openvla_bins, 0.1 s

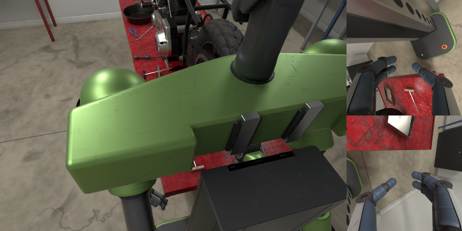R 370 251 1080, 59 35 73, 74 -59 -32, 33, tips 0 -26 145, 12 24 146, -12 24 147. L -60 373 963, 58 69 44, -73 19 65, 33, tips 0 25 145, 12 -24 147, -12 -25 147. Base. Camera 1906, 2 -65 -76

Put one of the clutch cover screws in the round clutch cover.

128 128 128 128 128 128 67 128 128 128 128 128 128 128 128 128 128 128 128 128 128 128 66 128 128 128 128 128 128 128 128 128 126 114 128
